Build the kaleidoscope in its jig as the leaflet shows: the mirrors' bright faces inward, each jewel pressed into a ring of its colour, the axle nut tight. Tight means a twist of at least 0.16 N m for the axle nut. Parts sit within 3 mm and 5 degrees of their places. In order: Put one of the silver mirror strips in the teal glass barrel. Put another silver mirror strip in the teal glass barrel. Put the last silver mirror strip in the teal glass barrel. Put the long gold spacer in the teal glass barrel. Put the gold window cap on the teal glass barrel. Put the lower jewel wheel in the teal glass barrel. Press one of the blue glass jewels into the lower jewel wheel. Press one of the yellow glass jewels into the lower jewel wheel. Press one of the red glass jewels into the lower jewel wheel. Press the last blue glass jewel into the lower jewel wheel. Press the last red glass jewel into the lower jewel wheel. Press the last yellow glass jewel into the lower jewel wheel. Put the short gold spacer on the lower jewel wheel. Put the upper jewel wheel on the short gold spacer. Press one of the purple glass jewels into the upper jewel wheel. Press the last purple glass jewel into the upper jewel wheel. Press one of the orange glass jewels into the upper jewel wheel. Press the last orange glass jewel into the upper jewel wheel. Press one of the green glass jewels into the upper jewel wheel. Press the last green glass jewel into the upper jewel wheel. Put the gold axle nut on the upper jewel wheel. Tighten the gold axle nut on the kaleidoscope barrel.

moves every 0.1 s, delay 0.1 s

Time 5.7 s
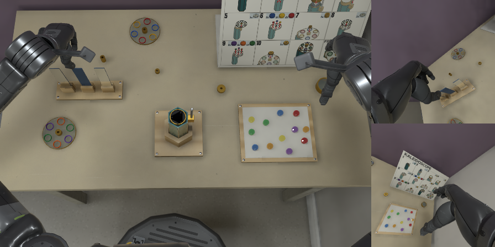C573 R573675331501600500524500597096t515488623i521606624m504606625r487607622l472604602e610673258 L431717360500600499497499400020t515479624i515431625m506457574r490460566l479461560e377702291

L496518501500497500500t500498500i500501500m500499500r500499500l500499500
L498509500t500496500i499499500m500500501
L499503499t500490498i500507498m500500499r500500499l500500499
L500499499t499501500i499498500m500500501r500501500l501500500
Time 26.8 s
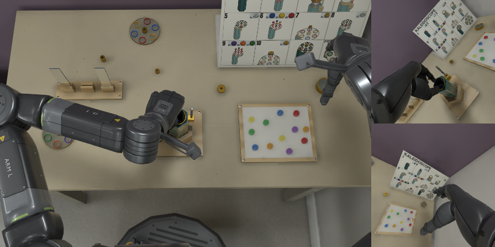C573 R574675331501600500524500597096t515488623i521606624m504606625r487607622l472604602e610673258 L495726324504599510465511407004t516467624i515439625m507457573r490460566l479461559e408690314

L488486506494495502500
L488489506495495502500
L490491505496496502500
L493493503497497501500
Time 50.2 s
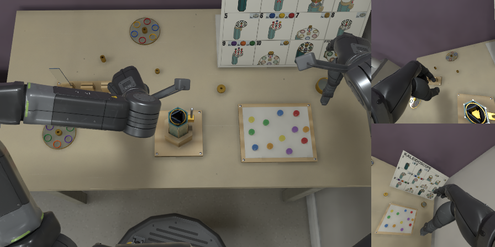C573 R574675331500600500524500597096t515488623i521606624m504606625r487607622l472604602e610672258 L472718337509599514548508413008t515470625i515438626m506456574r490460566l478461559e411645299

L459503514502507494500e438543487
L460503514502507495500
L459503514502506495500e449542475
L460502514502506494500e453544471
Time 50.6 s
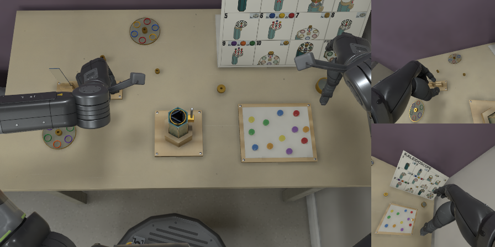C573 R573675331501600500524500597096t515488623i521606624m504606625r487607622l472604602e610672257 L453720344519597515539506408008t515470625i516437626m506456574r490460566l478461559e380664289

L459503514502506494500
L458502515502506495500
L459502515502506495500
L461502515502507494500
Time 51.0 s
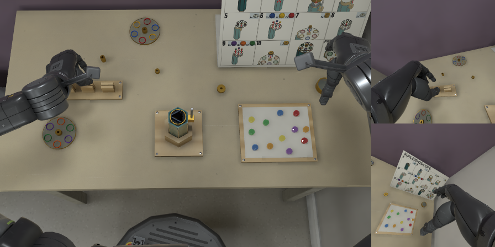C573 R573675331501600500524500597096t515488623i521606624m504606625r487607622l472604602e610672257 L438721349527595515532505405008t515470625i516437626m506456574r490460566l478461559e368677278

L460502515501507494500
L459502515502506495500
L461504514502506495500
L466508512502506495500
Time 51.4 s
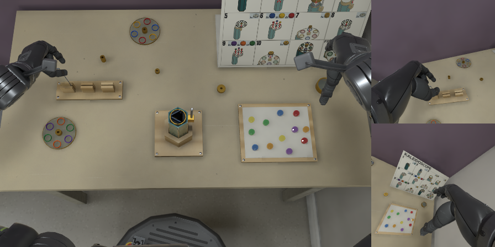C573 R573675331501600500524500597096t515488623i521606624m504606625r487607622l472604602e610672257 L421723356536592514523505403008t515470625i516437626m506456574r490460566l478461559e361689266

L478513507501504497500
L489519503
L498519501
L501516500
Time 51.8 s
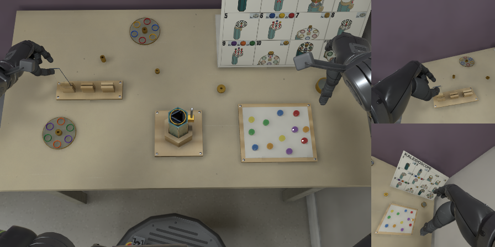C573 R573675331501600500524500597096t515488623i521606624m504606625r487607622l472604602e610672257 L413730359541591513519505402008t515470625i516437626m506456574r490460566l478461559e359693261

L501510499
L501507498
L501504498
L501504498
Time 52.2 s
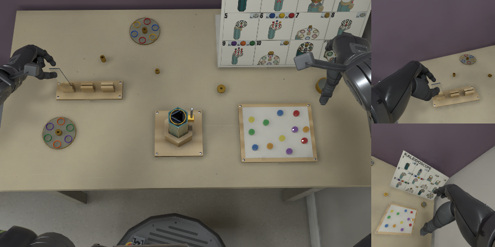C573 R573675331501600500524500597096t515488623i521606624m504606625r487607622l472604602e610672257 L413735359540591513519505402008t515470625i516437626m506456574r490460566l478461559e359693261

hold
hold
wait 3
L502498499
L503498499
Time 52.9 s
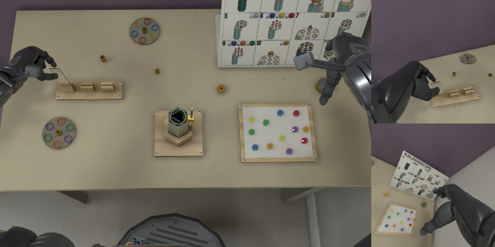C573 R573675331501600500524500597096t515488623i521606624m504606625r487607622l472604602e610672257 L413736359540591513519505402008t515470625i516437626m506456574r490460566l478461559e359693261

hold
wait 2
Lt500494500i500505500
Li500506500
Lt500494500
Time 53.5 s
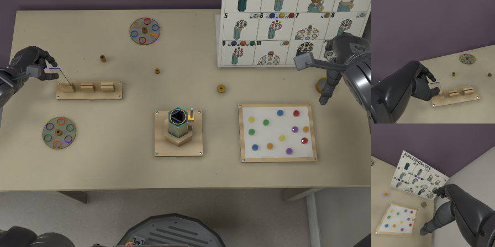C573 R573675331501600500524500597096t515488623i521606624m504606625r487607622l472604602e610672257 L414735359540591513519505402007t515469625i516438626m506456574r490460566l478461559e359693261

Lt500495500i501506500
Lt500495500i501506500
Lt500495500i501506500
Lt500498499
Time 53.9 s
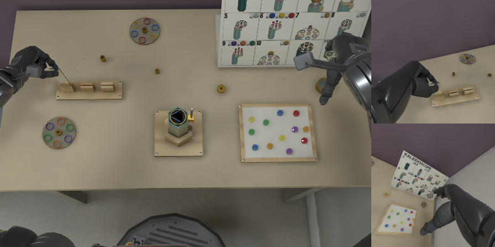C573 R573675331501600500524500597096t515488623i521606624m504606625r487607622l472604602e610672257 L414735359540591513519505402000t515461625i516446626m506457574r490460566l478461559e359693261

Lt500492497i501508497m500500499r500500499l501500499
Lt501487495i502513495m500500497r500500497l501500497
Lt502484494i503515494
Lm500500497r500500497
Lt502486495m501500497r500500497l500500498
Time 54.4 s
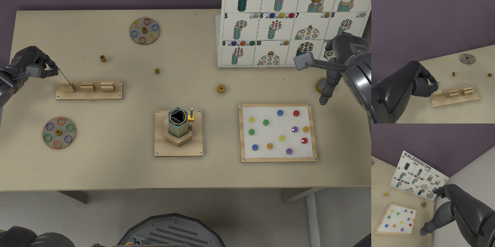C573 R573675331501600500524500597096t515488623i521606624m504606625r487607622l472604602e610672257 L414736359540591513519505402000t515460624i517448626m506456572r490460563l479461557e359693261

Lm501500497l500500498
Lm500500497r500500497l500499498
Lm500500497r500499497l501499498
hold
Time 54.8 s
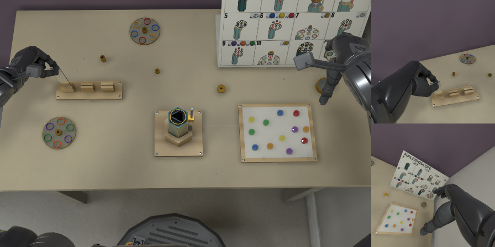C573 R573675331501600500524500597096t515488623i521606624m504606625r487607622l472604602e610672257 L413736359540591513519505402000t516459624i520448626m507456568r490460560l479460555e359693261

Lm500500497r500499497l500499498
L501497499
L501493498
L501488498t502486495m500499498r500499499l500499499
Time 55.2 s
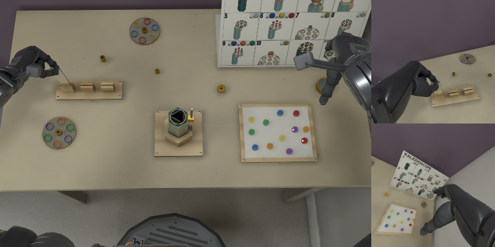C573 R573675331501600500524500597096t515488623i521606624m504606625r487607622l472604602e610672257 L414735359540591513519505402000t516459624i520448626m506456565r490459557l479459552e359693261

L500485499
L500481499
L501477499
L502475499500501500500
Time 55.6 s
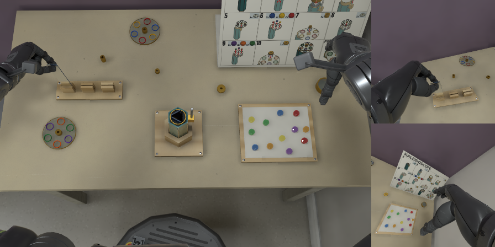C573 R573675331501600500524500597096t515488623i521606624m504606625r487607622l472604602e610672257 L413729359540591513519505402000t517459624i520448626m506455563r490458557l478458551e359693261

L503477498500503500500
L505477496500506500500
L509473494500509500500
L516471492500512500500
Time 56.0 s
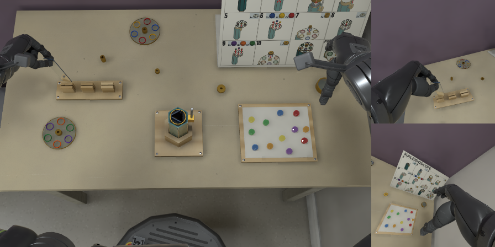C573 R573675331501600500524500597096t515488623i521606624m504606625r487607622l472604602e610672257 L415718357541591510511505401000t517459624i520448626m506455563r490458557l478458551e360691262

L526476490500514500500
L533481488500516500500t503486495i499515494r500499499
L535484488500516500500
L536483488500516500500
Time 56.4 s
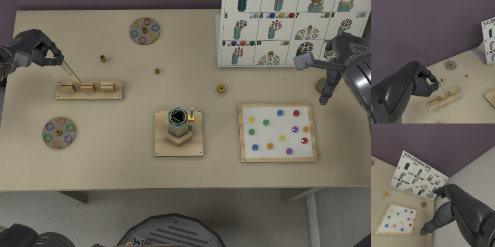C573 R573675331501600500524500597096t515488623i521606624m504606625r487607622l472604602e610672257 L425711354542591502492505400000t517459624i520448626m506455563r490457556l478458551e361689265

L536484488500516500500
L536484488500516499500
L536484488500516499500e510483515
L536483487500516500500
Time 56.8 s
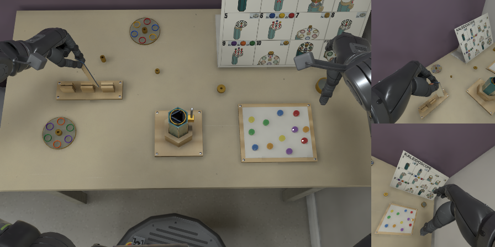C573 R573675331501600500524500597096t515488623i521606624m504606625r487607622l472604602e610672257 L440704350542590492470505405000t516459624i519448626m506455563r490457556l478458551e364684272

L535482487500516500500
L535484487500516500500t505486495
L535485488500516499500
L535486487500517499500e517483517
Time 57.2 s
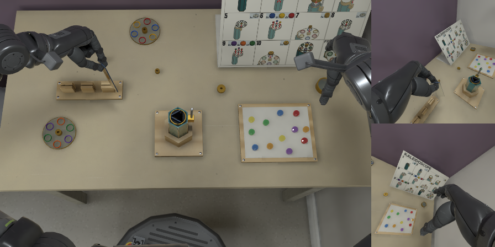C573 R573675331501600500524500597096t515488623i521606624m504606625r487607622l472604602e610672257 L457697344538591481446505416000t517459624i519448626m506455563r490457556l478458551e370675281

L534488487500516500500
L533490487500516500500
L533493487500517500500
L531496487500517499500
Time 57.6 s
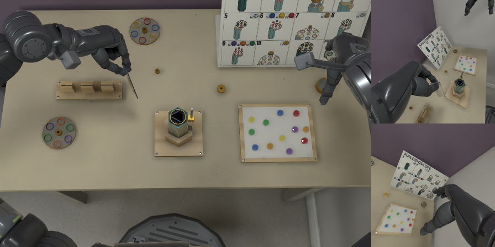C573 R573675331501600500524500597096t515488623i521606624m504606625r487607622l472604602e610672258 L470694340532591472427505432000t517460624i519448626m506455563r490457556l478458551e378669289

L530497486500516499500
L530499486500516500500
L530499486500517500500e524493518
L530499486500517500500
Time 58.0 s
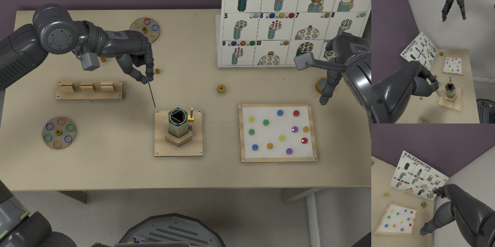C573 R573675331501600500524500597096t515488623i521606624m504606625r487607622l472604602e610672258 L481693335526591466415505448000t517460624i519448626m506455563r490457556l478458551e385668295

L530499486500517500500
L528500487500516499500
L525500489500514499500
L520499491500511500500
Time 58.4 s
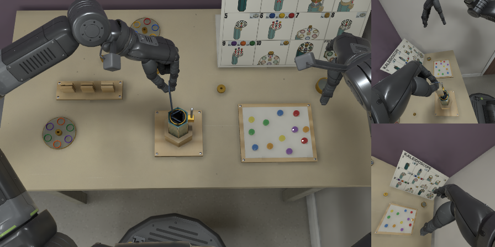C573 R574675331501600500524500597096t515488623i521606624m504606625r487607622l472604602e610673258 L493694331517590461405505470000t517460624i519448626m506455563r490457556l478458551e396667303

L515499492500508500500e517497508
L510499494500506499500
L505499497
hold
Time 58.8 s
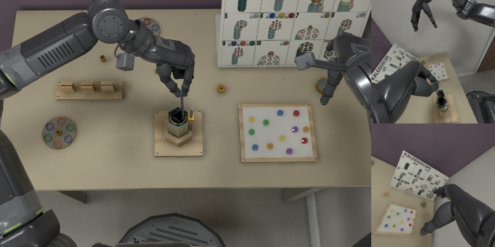C573 R574675331501600500524500597096t515488623i521606624m504606625r487607622l472604602e610672258 L499694328513590459402506481000t517460624i519448626m506455563r490457556l478458551e403666307

L499499499
hold
hold
hold
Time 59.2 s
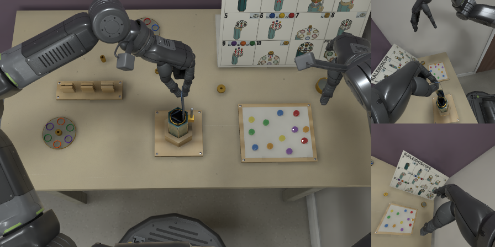C573 R574675331501600500524500597096t515488623i521606624m504606625r487607622l472604602e610672258 L499694328513590459402506481000t517460624i519448626m506455563r490457556l478458551e403666307

hold
hold
L499500499
L498500499
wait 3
L500499499501499501500
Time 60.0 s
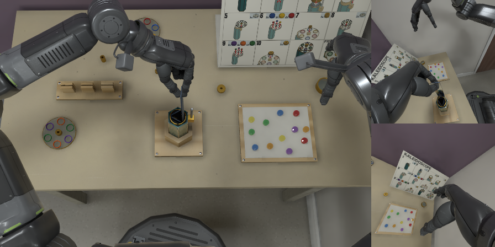C573 R573675331501600500524500597096t515488623i521606624m504606625r487607622l472604602e610672258 L499694328513590459402506481000t517460624i519448626m506455563r490457556l478458551e403666307

L500499499501498501500
L500500498502496502500
L499501498502495502500
L499501498503495502500
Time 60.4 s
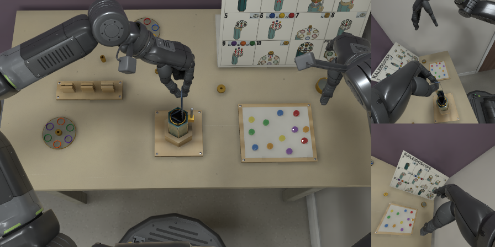C573 R573675331501600500524500597096t515488623i521606624m504606625r487607622l472604602e610672258 L499694328513591461403504477000t517460624i519448626m506455563r490457556l478458551e402666307

L499503499502496501500
L499504499
L500504499501499500500
L500502499
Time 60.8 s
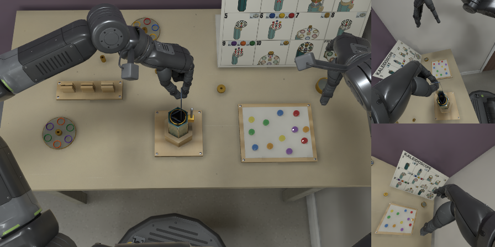C573 R573675331501600500524500597096t515488623i521606624m504606625r487607622l472604602e610672258 L499696328513592464404503473000t517460624i519448626m506455563r490457556l478458551e401665305

hold
hold
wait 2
L500500499
L500501499
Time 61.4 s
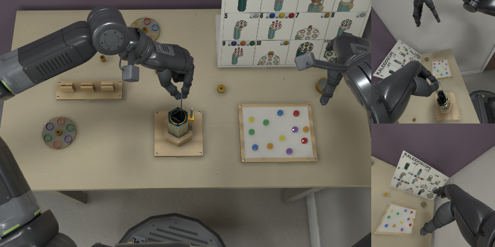C573 R573675331501600500524500597096t515488623i521606624m504606625r487607622l472604602e610672258 L499697328513593465404503473000t517460624i519448626m506455563r490457556l478458551e401665305

L500501498
L500501498
L500501499
L499501499
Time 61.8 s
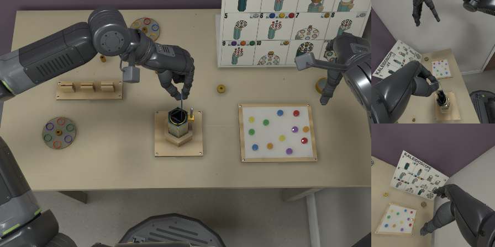C573 R573675331501600500524500597096t515488623i521606624m504606625r487607622l472604602e610672258 L499697328513593465404503473000t517460624i519448626m506455563r490457556l478458551e401665305

L499501499
hold
L500501499
hold
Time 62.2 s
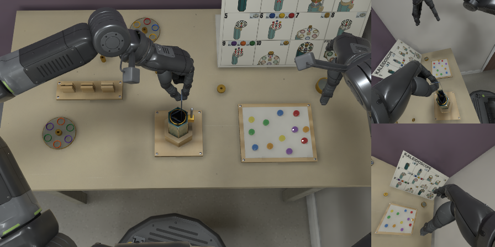C573 R573675331501600500524500597096t515488623i521606624m504606625r487607622l472604602e610672258 L499698328513593465404503473000t517460624i519448626m506455563r490457556l478458551e400666306

L500501499
hold
L499501499
L499501499
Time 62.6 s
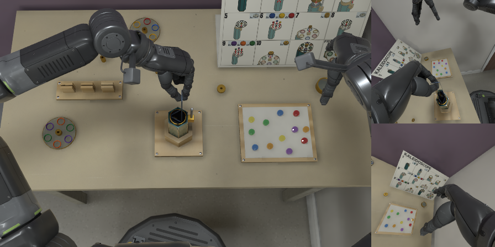C573 R573675331501600500524500597096t515488623i521606624m504606625r487607622l472604602e610672258 L499699328513593465404503473000t517460624i519448626m506455563r490457556l478458551e400666306

hold
L500500499
L500501499
L499501499
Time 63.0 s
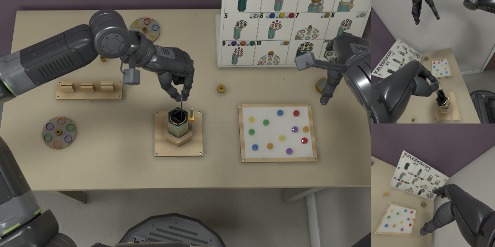C573 R573675331501600500524500597096t515488623i521606624m504606625r487607622l472604602e610672258 L499700328513593465404503473000t517460624i519448626m506455563r490457556l478458551e400666306

L499501499
hold
L500501499
L500499499
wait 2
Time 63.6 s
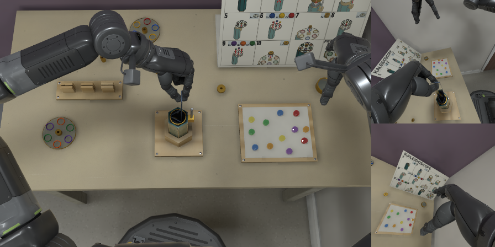C573 R573675331501600500524500597096t515488623i521606624m504606625r487607622l472604602e610672258 L499700328513593464404503473000t517459624i519448626m506455563r490457556l478458551e400667306

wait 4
L499497499
hold
L500497499
hold
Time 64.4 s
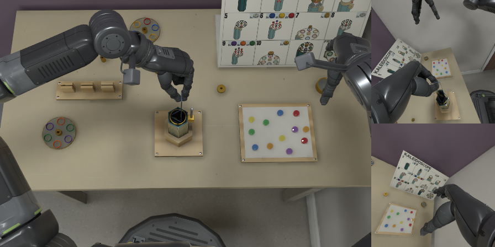C573 R573675331501600500524500597096t515488623i521606624m504606625r487607622l472604602e610672258 L499700328513593464404503473000t517459624i519448626m506455563r490457556l478458551e400666306

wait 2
L500500499
hold
L500501499
hold
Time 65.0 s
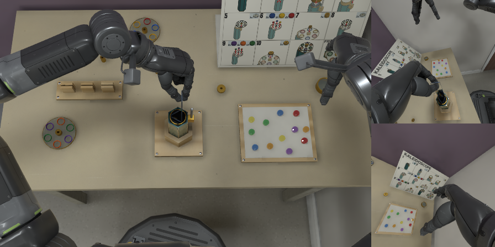C573 R573675331501600500524500597096t515488623i521606624m504606625r487607622l472604602e610672258 L499700328513593465404503473000t517459624i519448626m506455563r490457556l478458551e400667306

L500501499
hold
L499501498
hold
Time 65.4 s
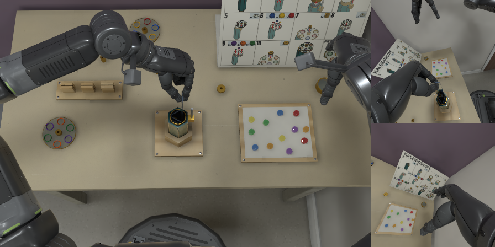C573 R573675331501600500524500597096t515488623i521606624m504606625r487607622l472604602e610672258 L499701328513593465404503473000t517459624i519448626m506455563r490457556l478458551e400667306

L499501499
hold
L500501499
hold
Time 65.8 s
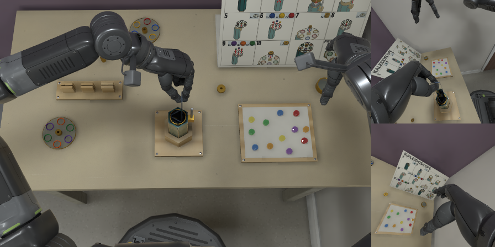C573 R573675331501600500524500597096t515488623i521606624m504606625r487607622l472604602e610672258 L499701328513593465404503473000t517459624i519448626m506455563r490457556l478458551e400667306

L500501499
hold
L499500499
L499500499
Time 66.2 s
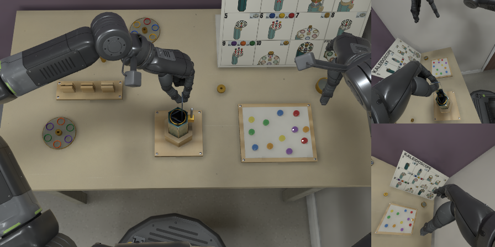C573 R573675331501600500524500597096t515488623i521606624m504606625r487607622l472604602e610672258 L499702328513593464404503473000t517459624i519448626m506455563r490457556l478458551e400667306

L500501499
hold
L500501499
hold
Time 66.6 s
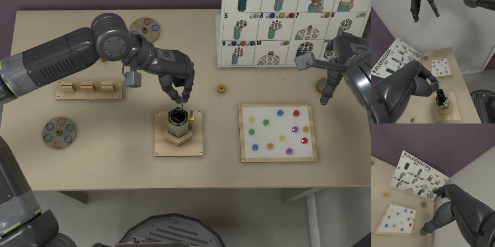C573 R573675331501600500524500597096t515488623i521606624m504606625r487607622l472604602e610672258 L499702328513593464404503473000t517459624i519448626m506455563r490457556l478458551e400668306

hold
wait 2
L499500499
L499502499
L500504499
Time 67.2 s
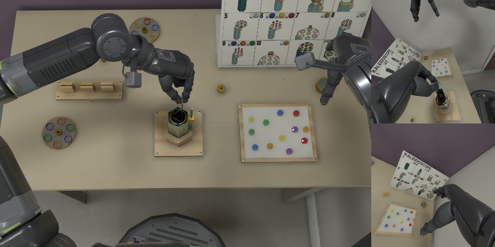C573 R573675331501600500524500597096t515488623i521606624m504606625r487607622l472604602e610672258 L499703328513593465404503473000t517459624i519448626m506455563r490457556l478458551e400668306

L500505499
L500505499
L499505499
L499505499
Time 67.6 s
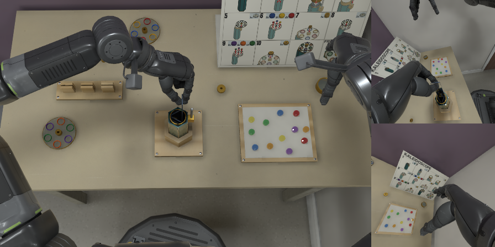C573 R573675331501600500524500597096t515488623i521606624m504606625r487607622l472604602e610672258 L499706328513593465404503473000t517459624i519448626m506455563r490457556l478458551e400669306

L499505499
L499505499
L499505499
L500505499
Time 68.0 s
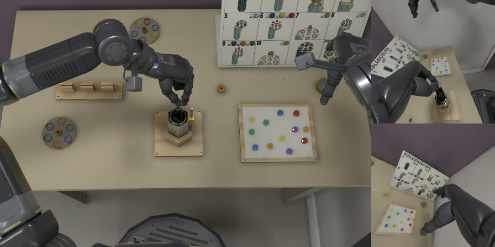C573 R573675331501600500524500597096t515488623i521606624m504606625r487607622l472604602e610672258 L499708328513593464404503473000t517459624i519448626m506455563r490457556l478458551e399670307

L500505499
L500505498
L499505498
L499505499
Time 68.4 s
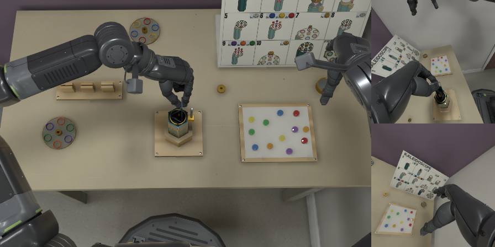C573 R573675331501600500524500597096t515488623i521606624m504606625r487607622l472604602e610672258 L499710328513593465404503473000t517459624i519448626m506455563r490457556l478458551e399671307

L500505500
L500505499e501499500
L500505499
L499504499
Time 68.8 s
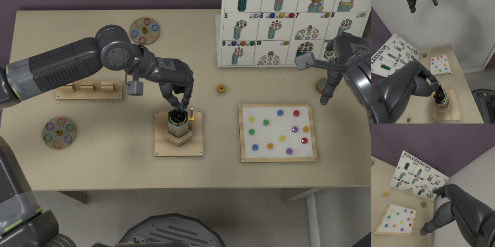C573 R573675331501600500524500597096t515488623i521606624m504606625r487607622l472604602e610673258 L499713328513593464404503473000t517459624i519448626m506455563r490457556l478458551e399672307

L499504499
L499504499
L499505499
L500505499
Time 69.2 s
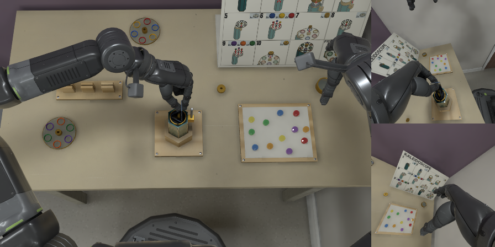C573 R573675331501600500524500597096t515488623i521606624m504606625r487607622l472604602e610673258 L499715328513593465404503473000t517459624i519448626m506455563r490457556l478458551e399673307

L500505499
L500504499
L499504499
L499505499
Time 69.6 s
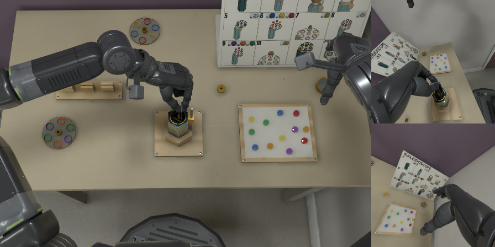C573 R573675331501600500524500597096t515488623i521606624m504606625r487607622l472604602e610673258 L499718328513593464404503473000t517459624i519448626m506455563r490457556l478458551e399674307

L499505499
L500505499
L500505499
L500505499
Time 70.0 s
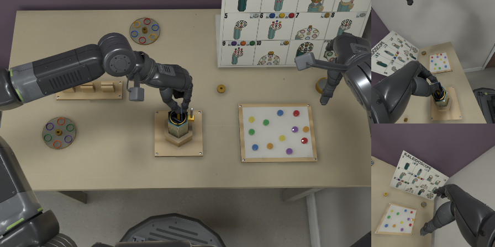C573 R573675331501600500524500597096t515488623i521606624m504606625r487607622l472604602e610673258 L499720328513593465404503473000t517459624i519448626m506455563r490457556l478458551e399675308

L499503499
L499502499
L499502499
L500502499
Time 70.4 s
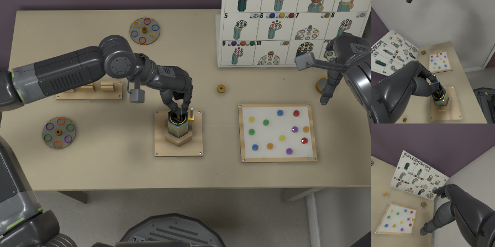C573 R573675331501600500524500597096t515488623i521606624m504606625r487607622l472604602e610673258 L499722328513593465404503473000t517459624i519448626m506455563r490457556l478458551e398676308

L500502499
L499502499
L499502499
L499502499
